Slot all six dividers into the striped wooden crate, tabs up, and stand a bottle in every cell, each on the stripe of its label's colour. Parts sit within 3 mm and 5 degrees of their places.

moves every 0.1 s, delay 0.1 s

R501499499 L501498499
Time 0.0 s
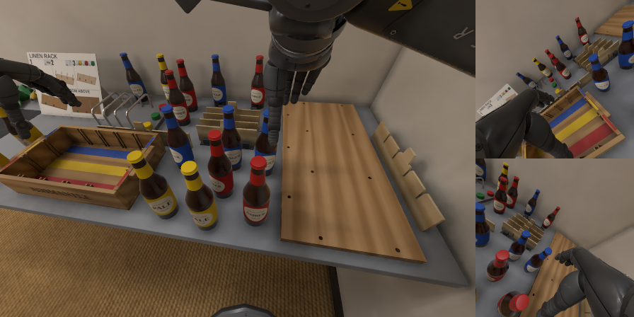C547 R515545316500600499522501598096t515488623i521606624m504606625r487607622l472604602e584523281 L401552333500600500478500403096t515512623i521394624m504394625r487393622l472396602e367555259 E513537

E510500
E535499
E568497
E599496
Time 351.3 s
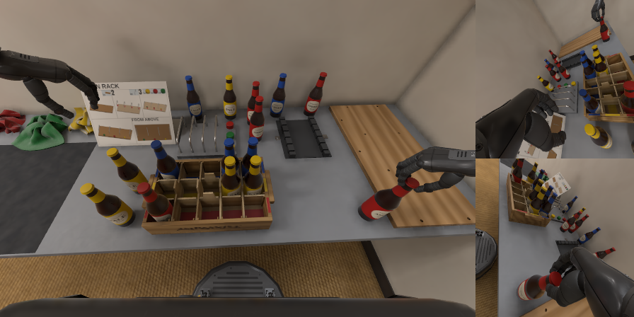C552 R612604308501600501423500564019t515530624i521564625m504564625r487558622l472560609e636546220 L406570342507600505418509443040t515481625i521426625m504426626r487425622l472424610e365549258 E500552

Rm501494498
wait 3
R500497500
R500493500
R500485500
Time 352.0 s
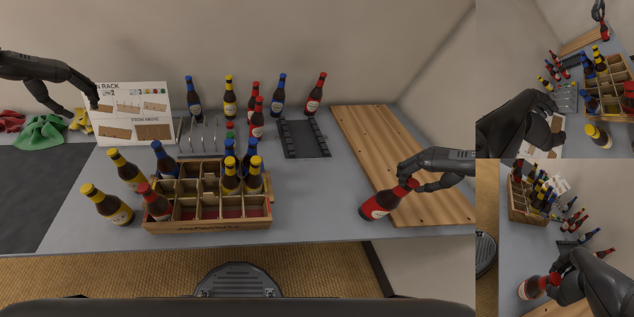C552 R612604308501600500423500564019t515530624i522563625m504564626r487557622l472560609e636546219 L406570342507600505418509443040t515481625i521426625m504426626r487425622l472424610e365549258 E500552

R500477501
R499470500
R499463500
R499460500
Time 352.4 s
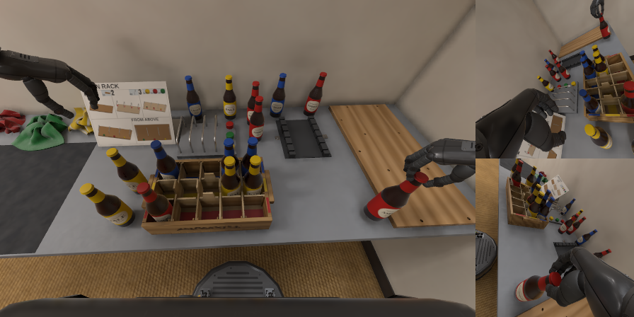C552 R612596308501600501423500564019t515530624i522563625m504564626r487557622l472560609e636545219 L406570342507600505418509443040t515481625i521426625m504426626r487425622l472424610e365549258 E500552

R499460500
R496462500
R491463501e502505508
R483466500500498500500
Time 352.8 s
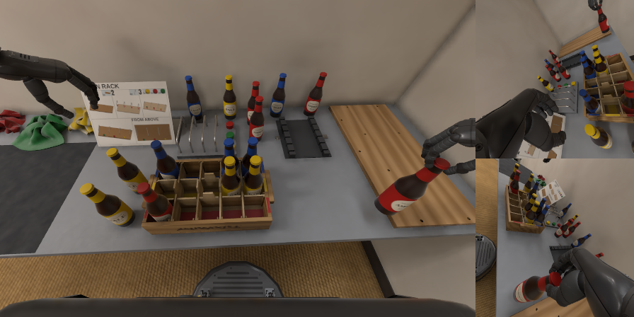C552 R611581308501600501423500564019t515530624i522563625m504564626r487557622l472560609e636545219 L406570342507600505418509443040t515481625i521426625m504426626r487425622l472424610e365549258 E500552

R475470499500495500500
R465478498499492500500
R458486499499490500500
R454492498500490500500
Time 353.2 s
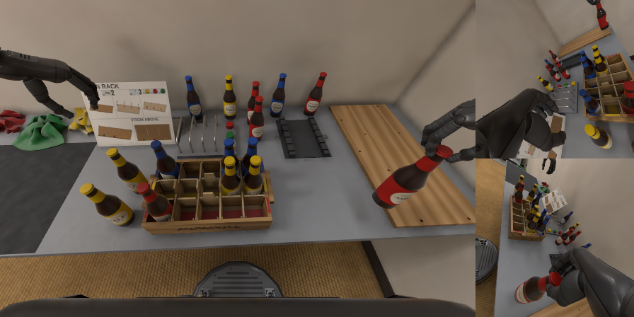C552 R600571308501600500419501558019t515530624i522563625m504564626r487557622l472560609e637547224 L406570342507600505418509443040t515481625i521426625m504426626r487425622l472424610e365549258 E500552

R454496498500490500500
R454497498500490500500
R454498498500490501500
R454497497500491501500t502515496i499491497
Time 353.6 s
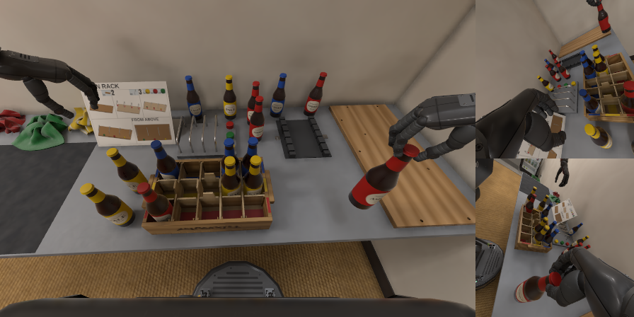C552 R583570307501600501411501546019t515530624i522563625m504564626r487557622l472560609e638548233 L406570342507600505418509443040t515481625i521426625m504426626r487425622l472424610e365549258 E500552

R454497497500491500500
R454497497500490500500
R453497498500490500500
R454497498500490501500e491501543
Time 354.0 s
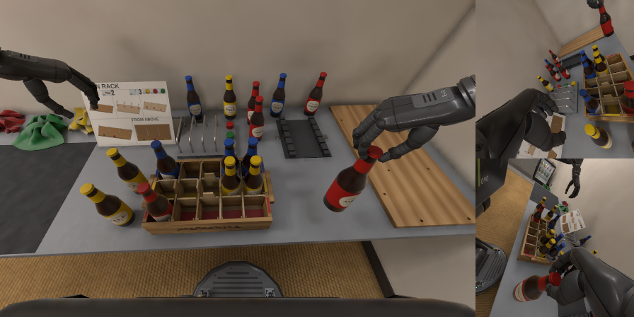C552 R565570306501600501406501534019t516530624i522563625m504564626r487557622l472560609e637549246 L406570342507600505418509443040t515481625i521426625m504426626r487425622l472424610e365549258 E500552

R455497498500491501500
R455497497500491500500
R454497498500490500500
R454497499501490501500e478497546
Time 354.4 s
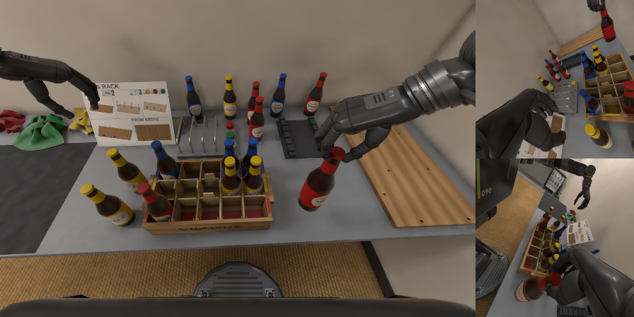C552 R549570305501600501403501524019t516530624i522563625m504564626r487557622l472560609e632550264 L406570342507600505418509443040t515481625i521426625m504426626r487425622l472424610e365549257 E500552

R455497500502490502500
R456497501503490502500
R456497502502489503500m500493497
R457498503502489503500
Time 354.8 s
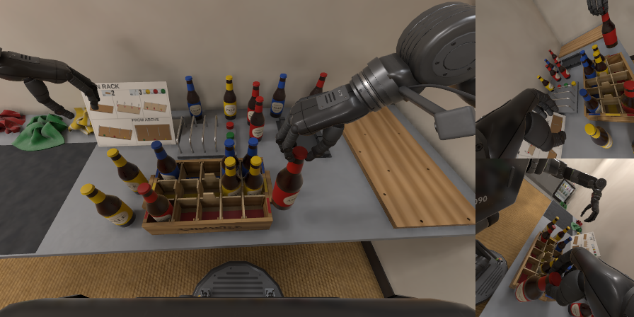C552 R529570306499600503400499508019t516530624i522563625m504564626r487557622l472560609e623550281 L406570342507600505418509443040t515481625i521426625m504426626r487425622l472424610e366549257 E500552

R460500502502490503500
R473503501502494502500
R488506500e491501508
R498507499
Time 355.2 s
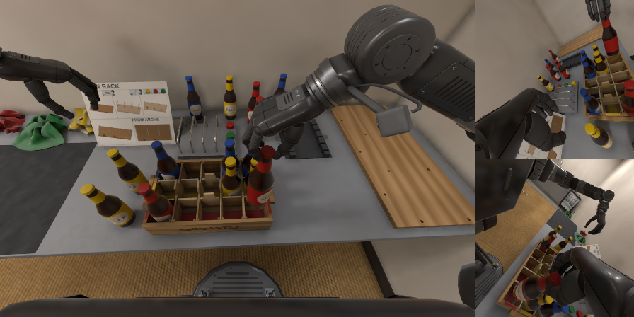C552 R515571307496600504400497497018t516530624i522563625m503564625r487557622l472560609e612551294 L406571342507600505418509443040t515481625i521426625m504426626r487425622l472424610e366549257 E500552

R502505498501500500500
hold
hold
hold
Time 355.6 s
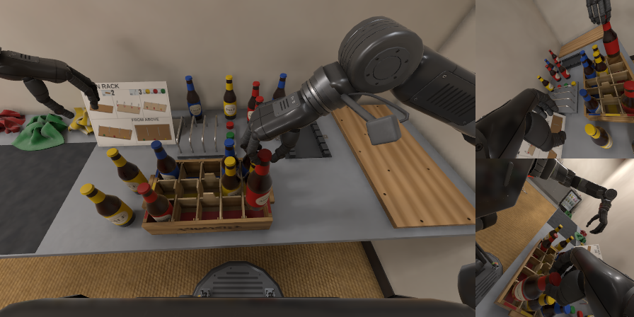C552 R514573307496600505400497497018t516530624i522563625m503564625r487557622l472560609e612551294 L406570342507600505418509443040t515481625i521426625m504426626r487425622l472424610e366549257 E500552

hold
hold
hold
hold
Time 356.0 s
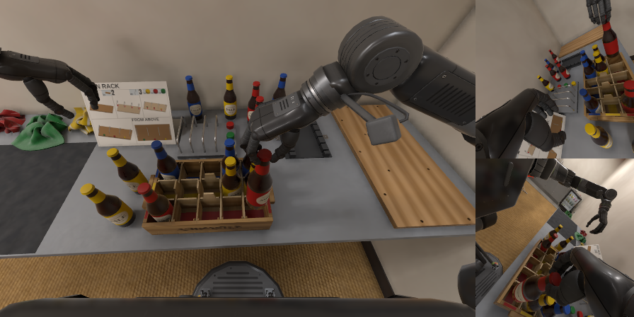C552 R514573307496600505400497496018t516530624i522563625m503564625r487557622l472560609e612551294 L406570342507600505418509443040t515481625i521426625m504426626r487425622l472424610e366549257 E500552

R503498498
hold
hold
R501497498t500514496m501493497
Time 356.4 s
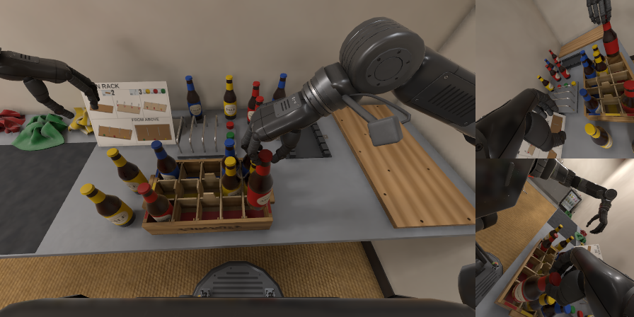C552 R515573307496600505400497497018t516530624i522563625m503564625r487557622l472560609e613551294 L406570342507600505418509443040t515481625i521426625m504426626r487425622l472424610e366549257 E500552

hold
hold
hold
hold
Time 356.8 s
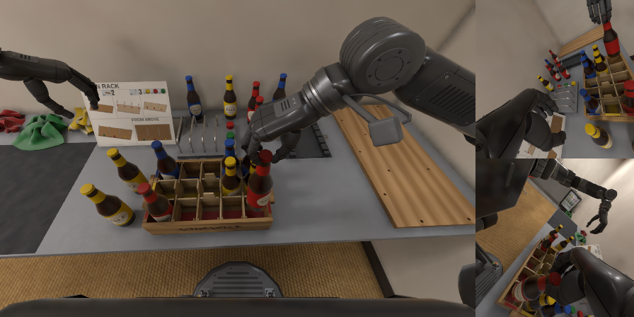C552 R515573306496600505400497496018t516530624i522563625m504564625r487557622l472560609e612551294 L406570342507600505418509443040t515481625i521426625m504426626r487425622l472424610e366549257 E500552

hold
hold
hold
R501499499
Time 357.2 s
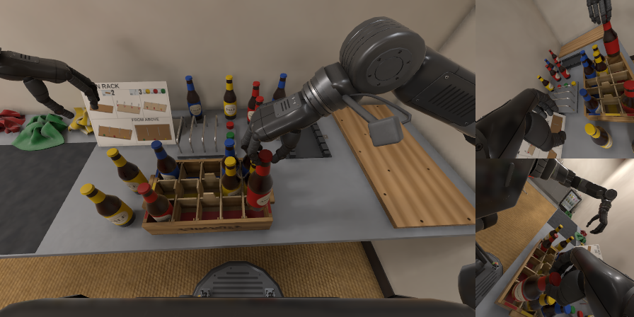C552 R515573306496600505400497496018t516530624i522563625m504564625r487557622l472560609e612551294 L406570342507600505418509443040t515481625i521426625m504426626r487425622l472424610e366549257 E500552

R501501499
R501503499
R501504499
R501504500
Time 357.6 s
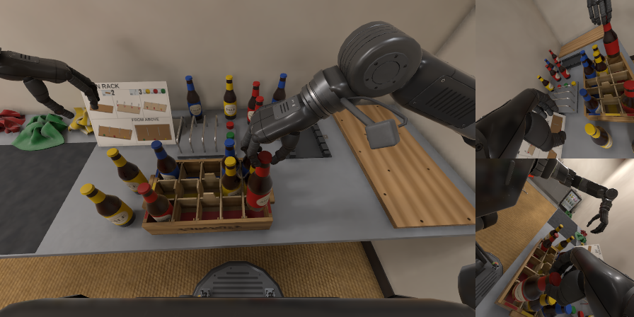C552 R515574306496600505400497496018t516530624i522563625m504564625r487557622l472560609e613552294 L406570342507600505418509443040t515481625i521426625m504426626r487425622l472424610e366549257 E500552

R501505500
R501505500
R501505499
R501504499
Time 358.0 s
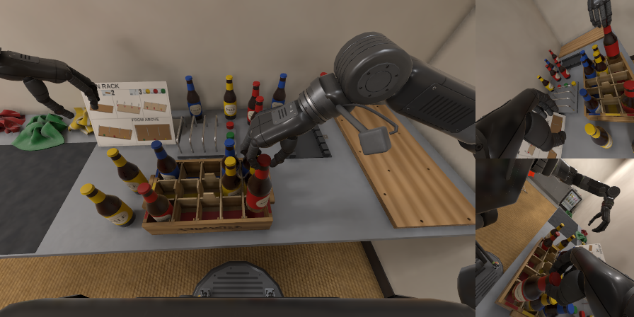C552 R515578307496600505400497497018t516530624i522563625m504564625r487557622l472560609e613554294 L406570342507600505418509443040t515481625i521426625m504426626r487425622l472424610e366549257 E500552

R501505499
R501505499
R502505499
R502505499t499515496i499492498
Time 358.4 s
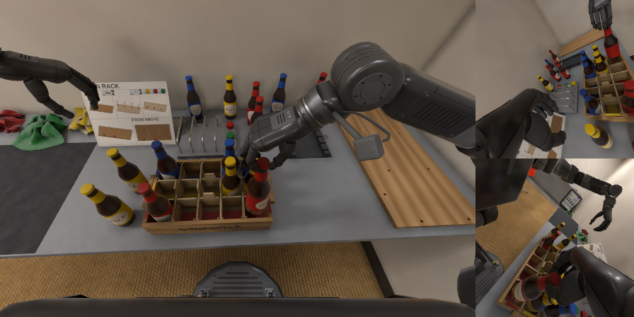C552 R514580307496600505400497496018t516530624i522563625m504564625r487557622l472560609e613555293 L406570342507600505418509443040t515481625i521426625m504426626r487425622l472424610e366549257 E500552

R501504500
R501503500
R501501499
R501500499
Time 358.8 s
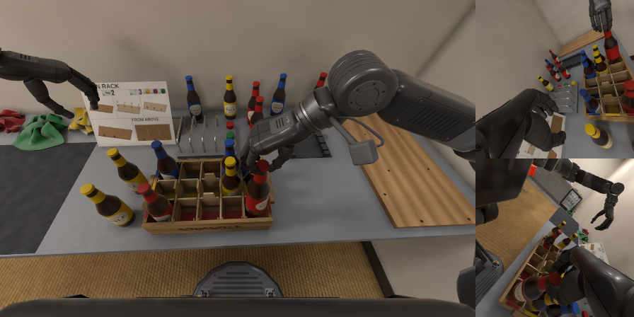C552 R515583307496600505400497496018t515530624i522563626m504564625r487557622l472560609e613557293 L406570342507600505418509443040t515481625i521426625m504426626r487425622l472424610e366549257 E500552

hold
hold
hold
hold
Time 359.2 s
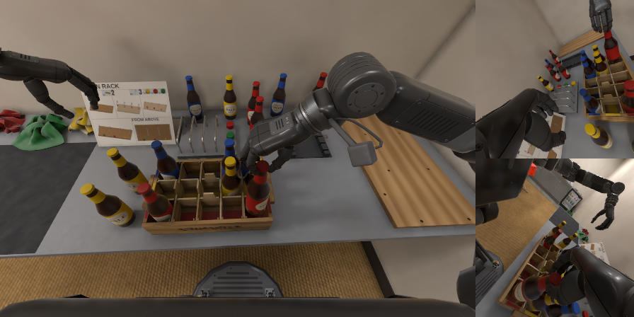C552 R515583307496600505400497496018t515530624i522563626m504564625r487557622l472560609e613557293 L406570342507600505418509443040t515481625i521426625m504426626r487425622l472424610e366549257 E500552

hold
hold
hold
hold
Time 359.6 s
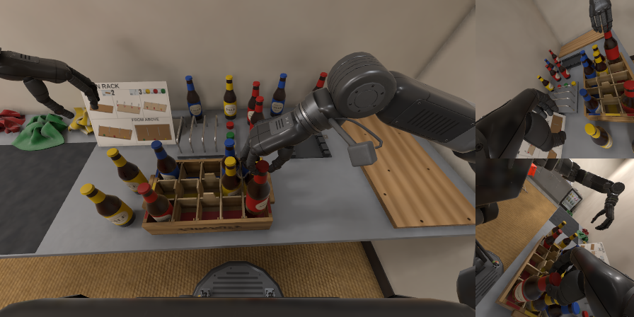C552 R515583307496600505400497496018t515530624i522563626m504564625r487557622l472560609e613557293 L406570342507600505418509443040t515481625i521426625m504426626r487425622l472424610e366549257 E500552

R501498499
R501499499
R501501498
R501502498
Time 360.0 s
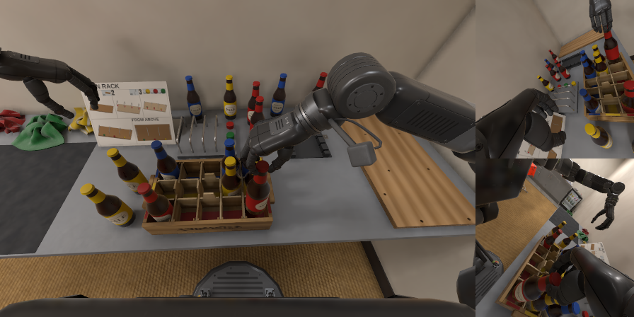C552 R514584307496600505400497496018t515530624i522563626m504564625r487557622l472560609e613557293 L406570342507600505418509443040t515481625i521426625m504426626r487425622l472424610e366549257 E500552

R501503499t501515495
R502502499
R502502499
R502502499
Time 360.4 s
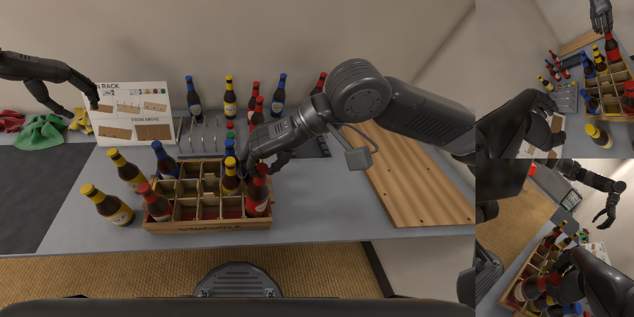C552 R515586307496600505400496496018t515530624i522563626m504564625r487557622l472560609e614558292 L406570342507600505418509443040t515481625i521426625m504426626r487425622l472424610e366549257 E500552

R501502499
hold
R501499499
hold
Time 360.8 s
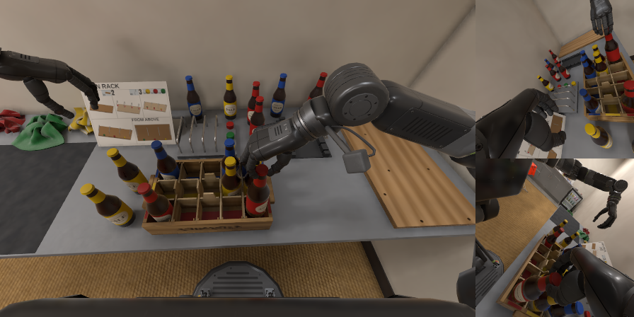C552 R515587307496600505400497497018t515530624i522563626m504564625r487557622l472560609e614559292 L406570342507600505418509443040t515481625i521426625m504426626r487425622l472424610e366549257 E500552

hold
hold
hold
hold
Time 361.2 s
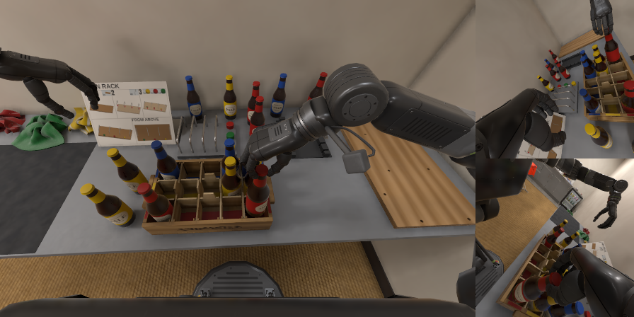C552 R515587307496600505400497496018t515530624i522563626m504564625r487557622l472560609e614559292 L406570342507600505418509443040t515481625i521426625m504426626r487425622l472424610e366549257 E500552

hold
hold
hold
R501500499
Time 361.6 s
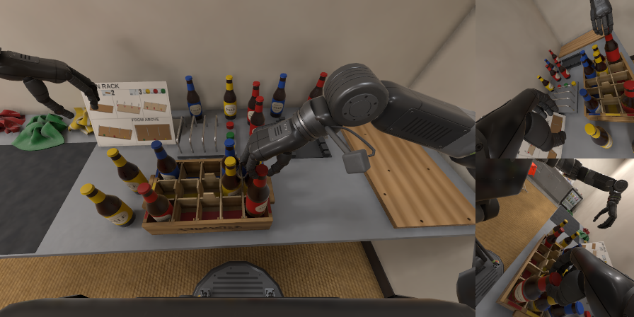C552 R515587307496600505400497496018t515530624i522563626m504564625r487557622l472560609e614559292 L406570342507600505418509443040t515481625i521426625m504426626r487425622l472424610e366549257 E500552

R501503499
R501507499
R501510499
R501511499e502504498
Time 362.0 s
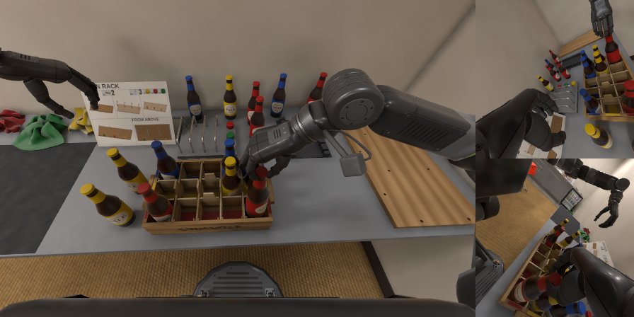C552 R515589307496600505400497497018t515530624i522563626m504564625r487557622l472560609e614560292 L406570342507600505418509443040t515481625i521426625m504426626r487425622l472424610e366549257 E500552

R501511498
R501511499
R500511499
R501511500
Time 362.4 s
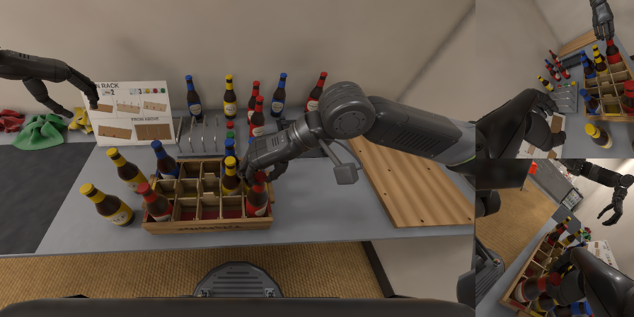C552 R514595307496600505400497496018t515530624i522563626m504564625r487557622l472560609e614562291 L406570342507600505418509443040t515481625i521426625m504426626r487425622l472424610e366548257 E500552

R501511499
R501508499
R501505499
R501501499
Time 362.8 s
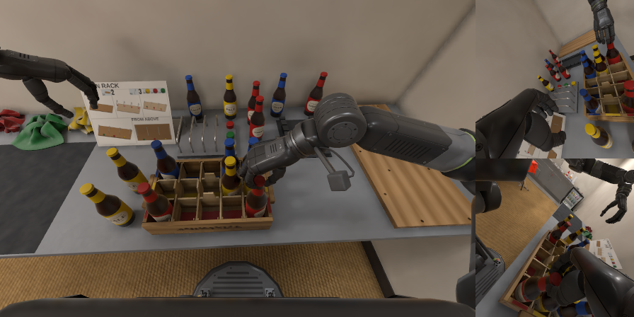C552 R514599307496600505400497497018t515530624i522563626m504564625r487557622l472560609e614564290 L406570342507600505418509443040t515481625i521426625m504426626r487425622l472424610e366548257 E500552

hold
hold
hold
hold
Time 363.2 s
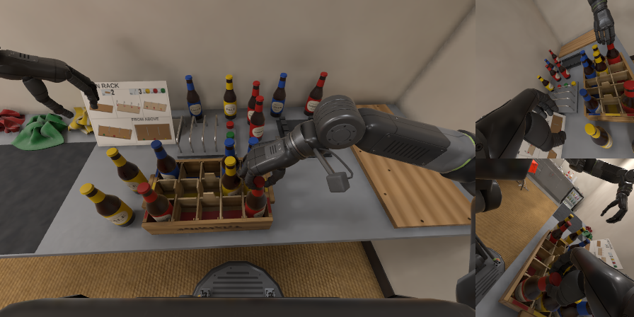C552 R514600307496600505400497496018t515530624i522563626m504564625r487557622l472560609e615565290 L406570342507600505418509443040t515481625i521426625m504426626r487425622l472424610e366548257 E500552

hold
Rt502514495m501492496
hold
hold
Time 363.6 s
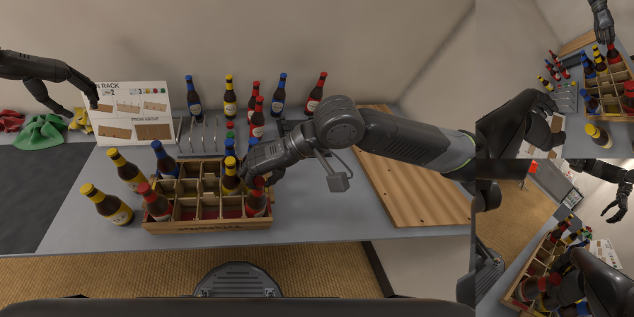C552 R514600307496600505400497496018t516530624i522563626m504564625r487557622l472560609e615565290 L406570342507600505418509443040t515481625i521426625m504426626r487425622l472424610e366548257 E500552

hold
R501498499
hold
R500499499
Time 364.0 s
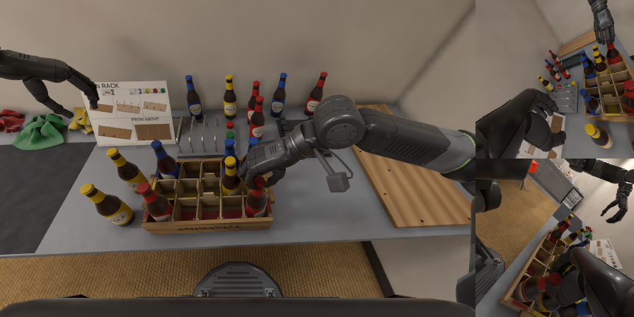C552 R514600307496600505400497497018t517530624i522563626m504564625r487557622l472560609e615565290 L406570342507600505418509443040t515481625i521426625m504426626r487425622l472424610e366548257 E500552

R500500499
R501501499
hold
R502500498
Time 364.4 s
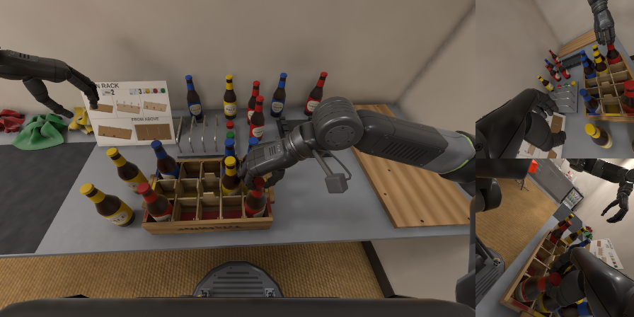C552 R514601307496600505400497496018t517530624i522563626m504564625r487557622l472560609e614565290 L406570342507600505418509443040t515481625i521426625m504426626r487425622l472424610e366548257 E500552

R502499497t500514496m500493497
R503500497
hold
hold
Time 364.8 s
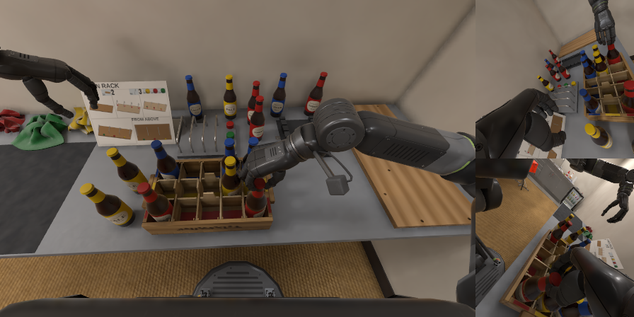C552 R514601307496600505400496497018t517530624i522563626m504564625r487557622l472560609e615565290 L406570342507600505418509443040t515481625i521426625m504426626r487425622l472424610e366549257 E500552

hold
R501501499t500508498i499496499m501496499
Rt500501500i500499500m500499500
Rt500499500i500501500m500501500r500501500l500501500
Rt500499500i500502500m500502500r500502500l500502500
Rt500498500i500502500m500502500r500503500l500503500
Rt500498500i500503500m500502500r500504500l500504500
Rt500492500i500509500m500508500r500511500l500512500
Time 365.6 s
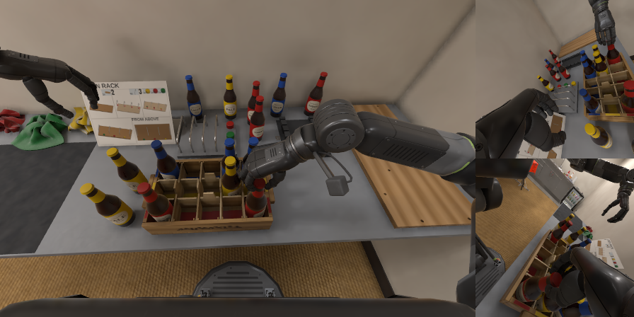C552 R515602306496600505400497497023t516527624i521565626m504567625r487560622l472562609e615566290 L406570342507600505418509443040t515481625i521426625m504426626r487425622l472424610e366549257 E500552

Rt499491500i500510499m500511499r501510500l500514500
Ri500508500m500507500r501509500
Rr500508500l500506500
hold
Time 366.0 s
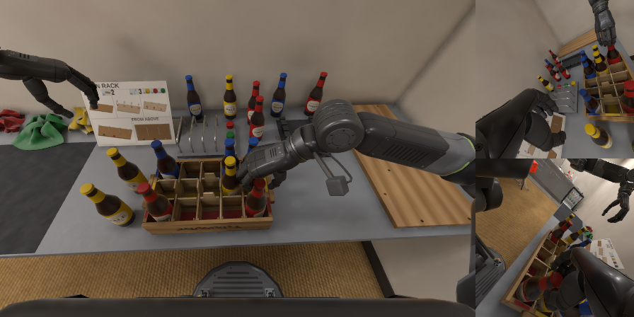C552 R515602306496600505400497496042t515519624i522575625m504576625r488571622l472576609e615566290 L406570342507600505418509443040t515481625i521426625m504426626r487425622l472424610e366548257 E500552

hold
hold
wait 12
R501495499
R501489499
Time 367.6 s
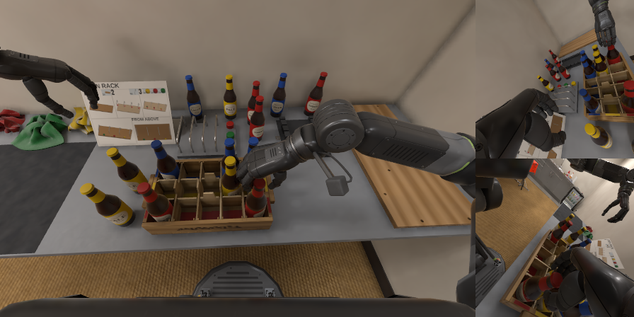C552 R515602306496600505400497496043t515518624i522576626m504576625r487576622l472577609e615566290 L406570342507600505418509443040t515481625i521426625m504426626r487425622l472424610e366549257 E500552

R501482499
R501477500
R501475501
R501476503e498486504
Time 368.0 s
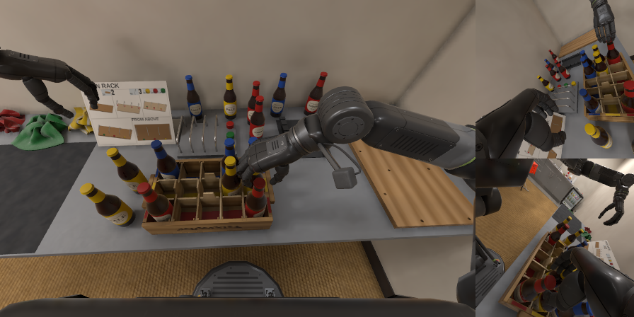C552 R515595306496600506400497496043t515518624i522576626m504576625r487576622l472577609e615563291 L406570342507600505418509443040t515481625i521426625m504426626r487425622l472424610e366549257 E500552

R502478508500503500500
R504480513499506500500
R507485521498510500500
R509489529499514500500
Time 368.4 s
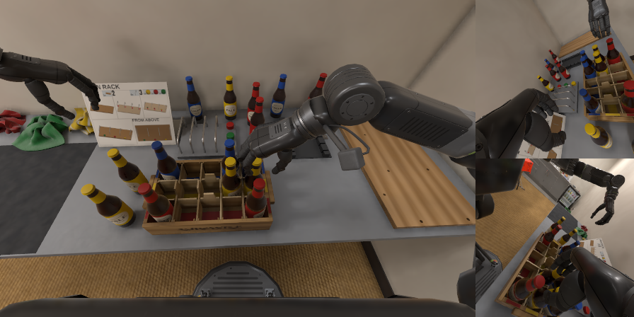C552 R515587310497600505400497502043t515518624i522576626m504576625r487576622l472577609e614559292 L406571342507600505418509443040t515481625i521426625m504426626r487425622l472424610e366549257 E500552

R511494535499517499500
R511496536499518499500
R510496537498518499500
R509496537499518499500
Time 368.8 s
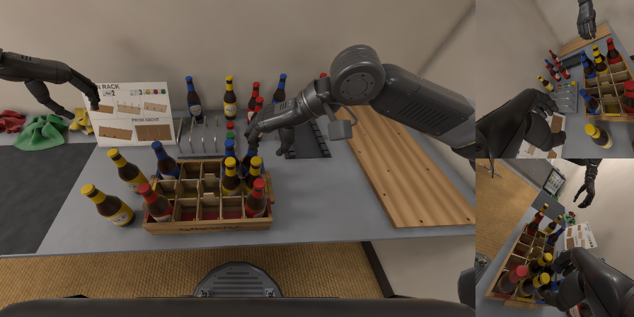C552 R518585322498600503402498521043t515518624i522576626m504576625r487576622l472577609e614557292 L406571342507600505418509443040t515481625i521426625m504426626r487425622l472424610e366549257 E500552

R508497537499518499500e495492506
R508498538499518499500
R507498540499518499500
R505498542500518500500
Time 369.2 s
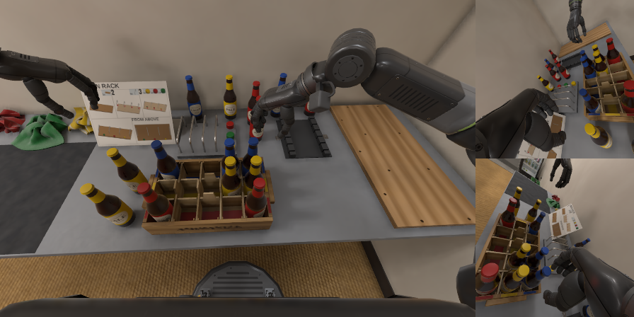C552 R522583339500600501412500547043t515518624i522576626m504576625r487576622l472577609e612554294 L406570342507600505418509443040t515481625i521426625m504426626r487425622l472424610e366549257 E500552

R503499545500518500500
R502500547501518500500l500501500
R501500547501518500500
R500500547501518500500
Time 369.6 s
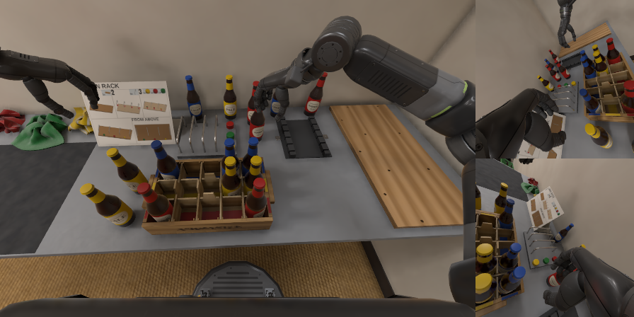C552 R522584357501600500426501568043t515518624i522576626m504575625r487576622l472578609e606553300 L406570342507600505418509443040t515481625i521426625m504426626r487425622l472424610e366549257 E500552

R499501548501518500500e474493517
R499502548501518500500m500501500r500501500
R499501549501518500500
R498501548501518500500
